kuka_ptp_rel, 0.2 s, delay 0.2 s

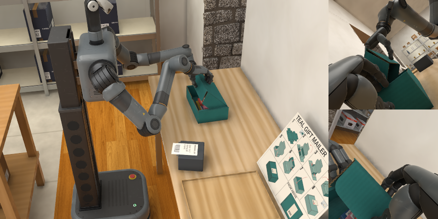R joints 32 18 -43 115 8 -81 40, 556 39 959, 20 10 -98, 91 36 22, 51, tips 18 14 124, 27 83 124, 6 81 124, -15 78 121. L joints 19 31 0 77 119 -85 -83, 553 174 872, 9 -79 -61, -7 61 -79, 31, tips 17 -23 124, 26 -69 124, 6 -71 125, -15 -70 121. Torso joints 629. Base. Camera 182 -1681 2021, 8 81 -57, 99 -12 -3

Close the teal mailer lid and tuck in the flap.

R: PTP_REL {A1 -0.72, A2 0.24, A3 -0.38, A4 0.04, A5 -0.95, A6 0.99, A7 0.32}
R: GRIP(51.6)
L: GRIP(15.9)
